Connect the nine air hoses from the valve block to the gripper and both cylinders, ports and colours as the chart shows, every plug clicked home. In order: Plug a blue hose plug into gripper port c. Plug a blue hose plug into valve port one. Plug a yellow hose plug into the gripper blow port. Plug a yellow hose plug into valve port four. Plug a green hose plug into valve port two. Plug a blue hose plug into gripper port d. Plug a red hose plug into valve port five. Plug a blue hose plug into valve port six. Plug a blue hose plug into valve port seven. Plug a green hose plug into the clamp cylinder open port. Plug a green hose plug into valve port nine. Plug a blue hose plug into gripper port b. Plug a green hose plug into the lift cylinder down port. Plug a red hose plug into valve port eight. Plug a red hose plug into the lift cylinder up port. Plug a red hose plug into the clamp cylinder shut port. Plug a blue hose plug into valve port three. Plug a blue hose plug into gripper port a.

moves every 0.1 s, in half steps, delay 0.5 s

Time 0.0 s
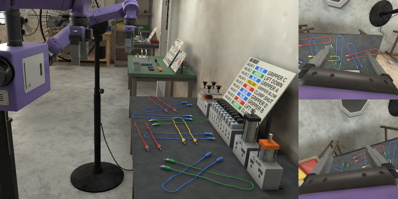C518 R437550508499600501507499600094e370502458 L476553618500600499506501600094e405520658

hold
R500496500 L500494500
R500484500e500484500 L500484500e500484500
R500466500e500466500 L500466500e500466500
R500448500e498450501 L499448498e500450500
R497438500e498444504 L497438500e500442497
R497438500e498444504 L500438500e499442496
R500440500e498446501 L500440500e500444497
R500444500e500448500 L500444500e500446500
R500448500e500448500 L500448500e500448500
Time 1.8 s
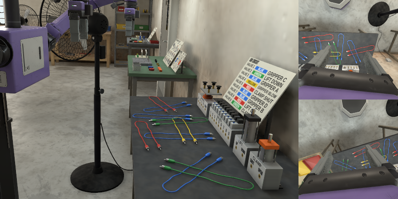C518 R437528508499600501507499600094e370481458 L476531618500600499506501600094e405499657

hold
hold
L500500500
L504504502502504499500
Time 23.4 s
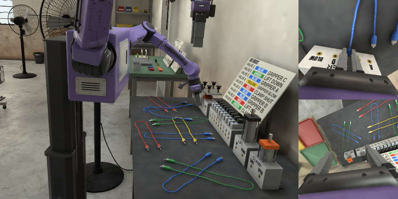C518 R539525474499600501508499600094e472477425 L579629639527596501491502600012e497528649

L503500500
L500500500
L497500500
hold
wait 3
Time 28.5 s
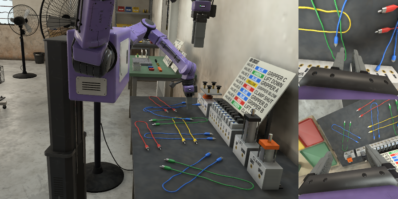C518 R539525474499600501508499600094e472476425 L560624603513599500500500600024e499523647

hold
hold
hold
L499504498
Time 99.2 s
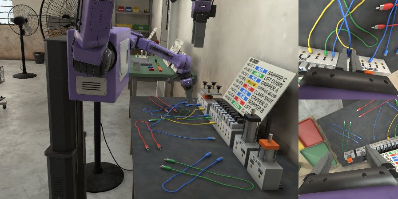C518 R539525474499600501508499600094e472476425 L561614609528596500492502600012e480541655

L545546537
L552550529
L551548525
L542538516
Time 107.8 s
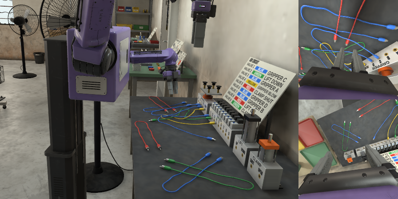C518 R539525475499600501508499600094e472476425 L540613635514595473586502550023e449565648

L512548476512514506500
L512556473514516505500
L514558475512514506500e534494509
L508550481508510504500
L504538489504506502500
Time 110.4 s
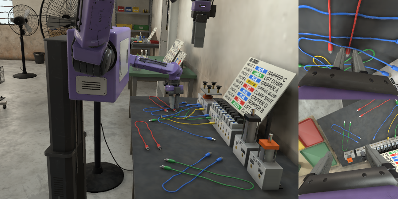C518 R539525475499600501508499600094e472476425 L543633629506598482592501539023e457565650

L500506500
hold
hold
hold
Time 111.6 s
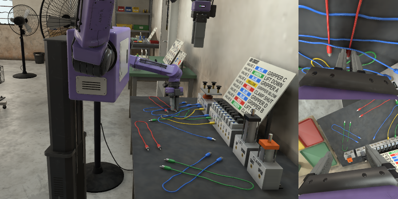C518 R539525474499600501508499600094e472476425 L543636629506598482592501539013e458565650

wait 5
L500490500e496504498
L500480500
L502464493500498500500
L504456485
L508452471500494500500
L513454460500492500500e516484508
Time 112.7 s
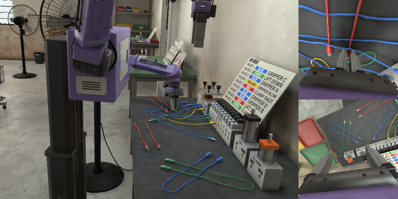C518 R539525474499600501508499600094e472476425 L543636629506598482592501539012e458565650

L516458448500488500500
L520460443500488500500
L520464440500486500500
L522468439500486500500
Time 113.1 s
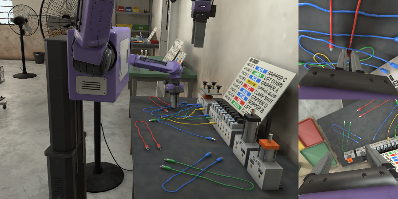C518 R539525475499600501508499600094e472476425 L543631628507598482592501539012e457564650

L524474435498482501500e550460513
L524480432498478501500
L523486430500474500495
L523492430499472498494
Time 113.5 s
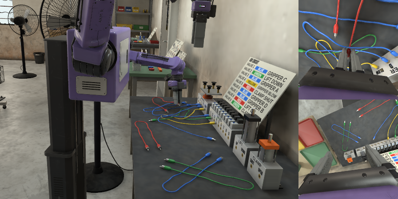C518 R539525475499600501508499600094e472476425 L546623619508598483589501546012e461561652

L520496430499470498494
L521498432499468498500
L521498432500468500500
L522498429497470500500
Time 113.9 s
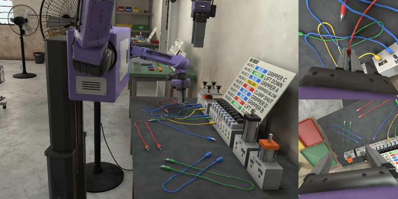C518 R539525475499600501508499600094e472476425 L550618608509598484583502555011e470553654

L523496428497470500500
L522496429497470500500e580448450
L521496432499468498500
L524498435499466498500
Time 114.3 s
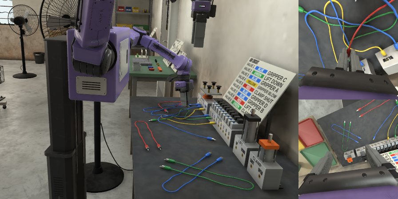C518 R539525475499600501508499600094e472476425 L554618596512598486572501570012e484535654

L526502441499464498500
L528506447498464501500
L529508451498462501500
L529508456500462500500e551490445
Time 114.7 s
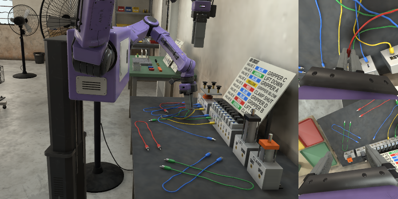C518 R539525474499600501508499600094e472476425 L558617584515598489558501582012e501520646

L531508457499460498500
L531508457499460498500
L529510458499460498500
L530514460500464500500
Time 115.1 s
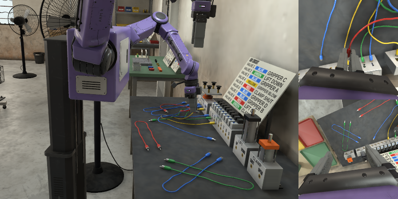C518 R539525474499600501508499600094e472476425 L562618574517598492539501592012e513514635

L536520465500468500500
L544526472500472500500
L546532481499478498500
L544536489499484498500e526534468
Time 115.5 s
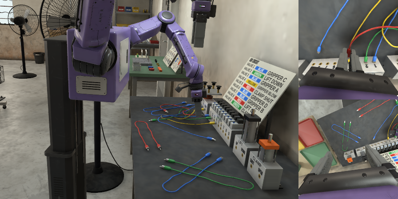C518 R539525475499600501508499600094e472476425 L568619567518598496516501599012e521513625

L536534495499490498500
L527526500
L516514501
hold
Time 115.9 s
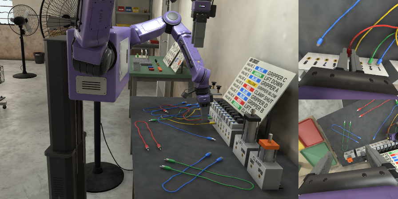C518 R539525474499600501508499600094e472476425 L574623561518598500497501600012e528513615

hold
L500500500
hold
hold
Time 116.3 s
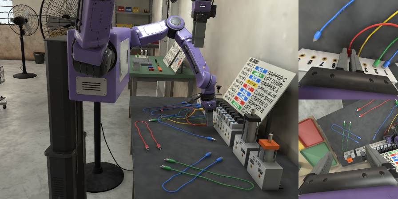C518 R539525475499600501508499600094e472476425 L580629560519598500491501600012e532518610

L502500499
L506500498
L508500497
L509500498
L509500498
L507500500
L507500500
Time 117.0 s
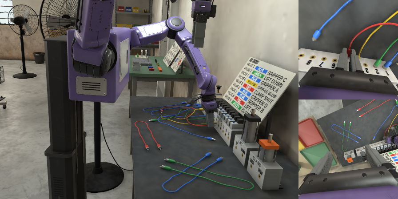C518 R539525474499600501508499600094e472476425 L581629560519598500491501600012e532519610

L506500501
L506500501
hold
L504498499
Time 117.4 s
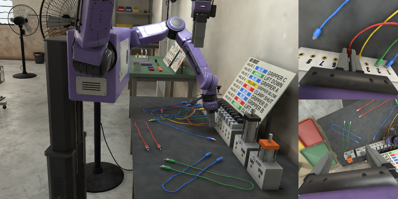C518 R539525474499600501508499600094e472476425 L582629560519598500491501600012e533519609

L504498499
L507498500
L507498500
L509498498
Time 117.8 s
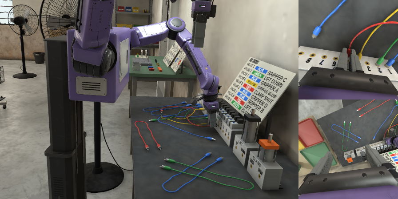C518 R539525474499600501508499600094e472476425 L583629560519598500491501600012e533520609

L510498500
hold
L510500500
L511500502
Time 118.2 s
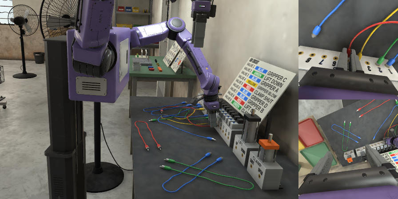C518 R539525475499600501508499600094e472476425 L584629560519598500491501600012e533520608

L513500500
L514500502
L514500502
L516500501
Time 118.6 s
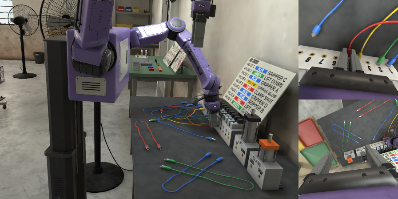C518 R539525475499600501508499600094e472476425 L584629560518598500491501600012e533521608

L517500502
L517500502
L516500501
hold
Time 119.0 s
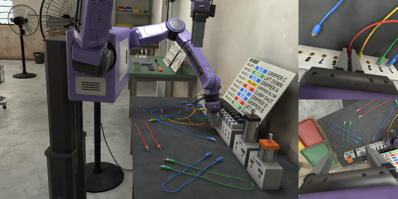C518 R539525474499600501508499600094e472476425 L585629560518598500491501600012e533521608

hold
hold
hold
L508500501
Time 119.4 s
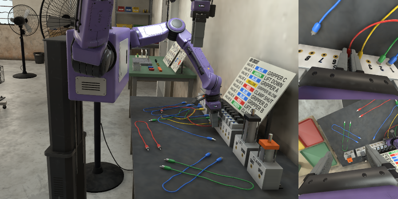C518 R539525475499600501508499600094e472476425 L585629560518598500491501600012e534521608

L506500501
L503500500
L500500500
L497498500
L494498499e498500507
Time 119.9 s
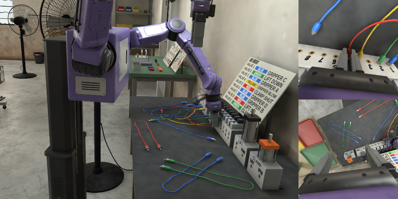C518 R539525475499600501508499600094e472476425 L586629560518598500491501600012e534521608

L492498499
hold
hold
L493498500
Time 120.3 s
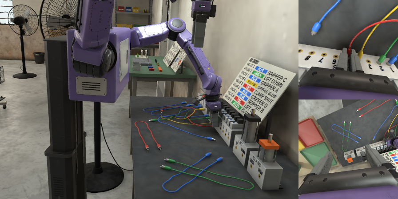C518 R539525474499600501508499600094e472476425 L586629560519598500491501600012e534521608

hold
hold
hold
L494498499501498502515
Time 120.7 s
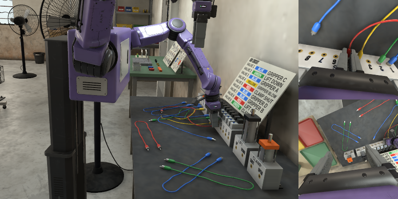C518 R540525474499600501508499600094e472476425 L586629560520598500491501600012e533521609

L497498500501500502512
hold
L502498499500500500500
L500492500
L496482498
L489468496500504500500
L479460488499508498500
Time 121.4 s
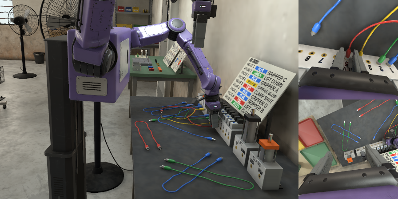C518 R539525474499600501508499600094e472476425 L585629560519598501491501600025e533521609

L467458480499514496500
L460460473499518496500e484470512
L456464468501522494500
L458468467501524494500
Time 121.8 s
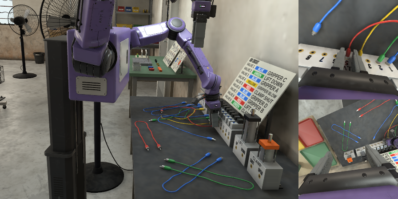C518 R539525475499600501508499600094e472476425 L585628560519598501491501600024e533520609

L463476470499520496500
L472482476500514497500
L483490488500508500500
L492494493500504500500
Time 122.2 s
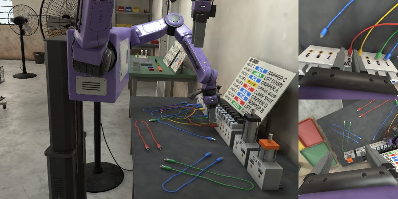C518 R539525475499600501508499600094e472476425 L580621557521598499498502600024e531514610

hold
L500500500
hold
L500502500
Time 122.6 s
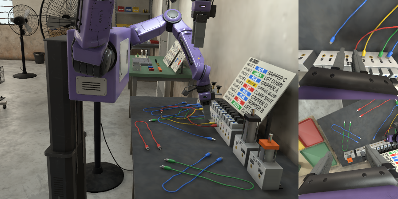C518 R539525474499600501508499600094e472476425 L574616552524597496510501599024e529510611

L500506493500506500500
L502512483500512500500
L506520471499522498500e516524491
L510526460499530496500
L511532452499538496500
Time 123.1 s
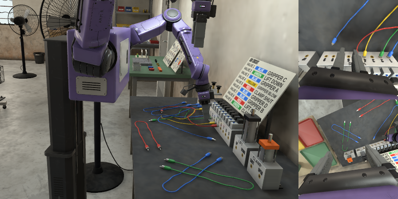C518 R539525475499600501508499600094e472476425 L573616551524597496512501599024e528510611

L511536447499540496500
L512538449498538497500
L509538456498534497500
L507538470498524497500e515536486
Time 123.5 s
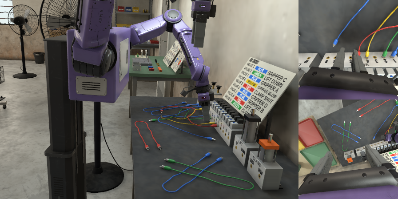C518 R539525474499600501508499600094e472476425 L573617549523597494518501598024e530511610

L502534483499514498500
L500522493
L499510498
hold
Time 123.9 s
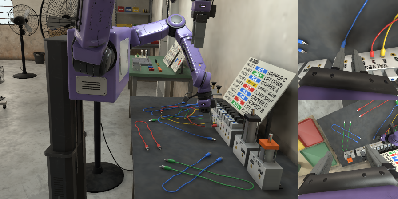C518 R539525474499600501508499600094e472476425 L575623540524597489539501592024e534517605

hold
L500502500
L501506502499500498500
L501510502
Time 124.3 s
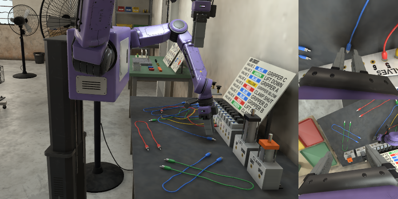C518 R539525474499600501508499600094e472476425 L575629536523596485549502587024e536523603

L501512502
L500512500
L502512499
L502512499
L500512500
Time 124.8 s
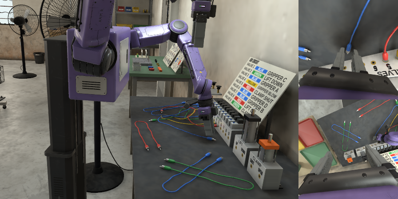C518 R539525474499600501508499600094e472476425 L575630536523596485549502587024e536523603

L500512500
L500512500
L500512500
hold
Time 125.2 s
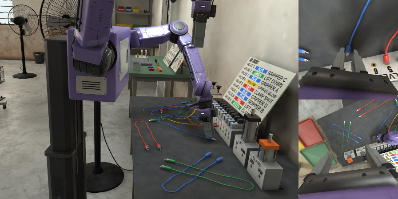C518 R539525474499600501508499600094e472476425 L576632536524596485549502587024e536524602

L498506501
L500506500
hold
hold
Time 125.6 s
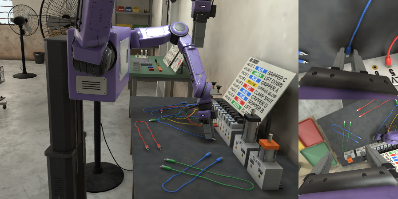C518 R539525474499600501508499600094e472476425 L576634536524596485549502587024e537525601

hold
hold
L500500500500500500477
hold
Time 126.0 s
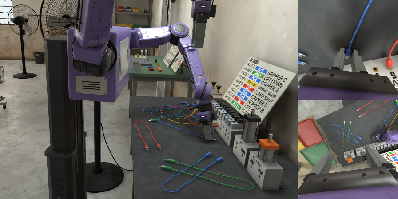C518 R539525474499600501508499600094e472476425 L576636536524596485549502587024e537526601

hold
hold
hold
hold
hold
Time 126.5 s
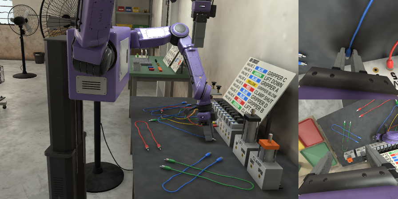C518 R539525474499600501508499600094e472476425 L576636536524596485549502587013e537526601

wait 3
L498492501
L498482501
L500472503500496500500e494486512
L500468507500492500500
L501472512500484500500
L502476516500478500500
L503486520500470500500
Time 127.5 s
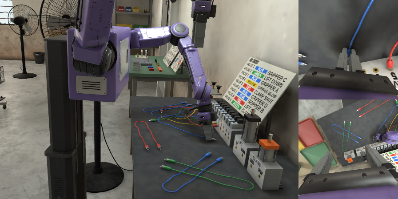C518 R539525474499600501508499600094e472476425 L576636536524596485549502587012e537526601

L504492522500466500500
L504496525500466500500
L504496525500466500500e497492500
L505496526500464500500
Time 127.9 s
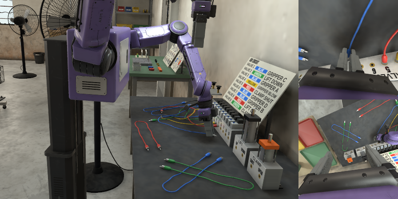C518 R539525474499600501508499600094e472476425 L576631537524596486546502589012e536523603

L505498526501464502500
L505498526502464499500
L506498525502468499500
L508500527500472500500e498498504
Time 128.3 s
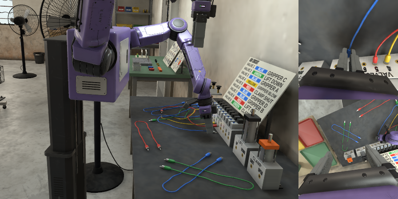C518 R539525474499600501508499600094e472476425 L577629541527596490528502596012e535520603

L510502527500476500500
L514504525
L516506521
hold
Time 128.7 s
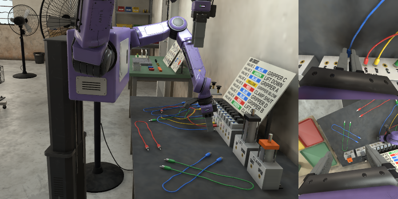C518 R539525475499600501508499600094e472476425 L578629545528596496507502600012e535519602

L506502505
L503500500500500500500
hold
hold
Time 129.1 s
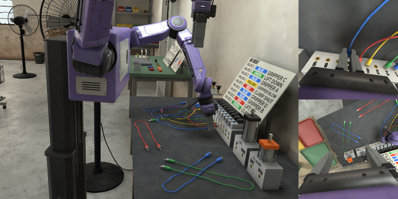C518 R539525474499600501508499600094e472476425 L579629550529596501493502600012e535518603

hold
L502498499
L506498498
L509498498
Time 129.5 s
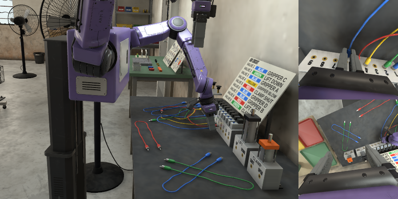C518 R539525474499600501508499600094e472476425 L581629551529596501492502600012e535519604

L509498498
L509500498
L510500500
L510500500
hold
